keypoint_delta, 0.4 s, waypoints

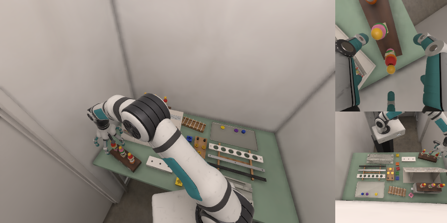R -339 722 451, -4 100 1, -96 -4 27, 140, tips 0 -78 147, 73 -24 147, 46 63 147, -46 63 147, -73 -24 147. Base. Camera 877, 0 72 70, 100 0 0

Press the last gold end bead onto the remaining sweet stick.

R505444486503501492498500507t500500500i500500500m500500500r500500500l500500500 B500500500
